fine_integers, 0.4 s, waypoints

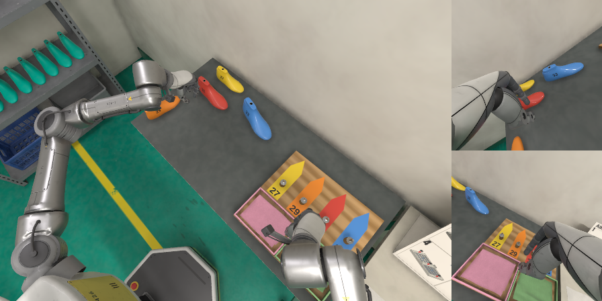R 601 -241 242, -7 18 -98, 99 -11 -9, 9, tips 16 33 134, 16 69 135, 7 47 81, -11 43 71. L 751 319 223, -1 0 -100, -100 8 1, 8, tips 16 -33 134, 16 -68 135, 7 -47 80, -11 -43 71. Base. Camera 446 -186 978, 26 31 -91, 64 -76 -7
60107,-24139,24162,-22089,-19655,-1046,868,1568,3296,13393,1637,6860,13509,718,4709,8053,-1053,4338,7126,75149,31923,22294,21245,-23107,-113,840,1567,-3289,13395,1642,-6809,13526,694,-4688,8010,-1066,-4338,7145,0,0,0

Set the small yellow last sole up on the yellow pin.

60104,-24138,24158,-22084,-19648,-1050,896,1582,3283,13397,1604,6900,13509,714,4709,7968,-1054,4323,7117,75150,31926,22296,21248,-23103,-108,5616,1080,-201,13559,2095,-10085,13700,435,-7122,12300,-1215,-5819,11106,11,-26,-2
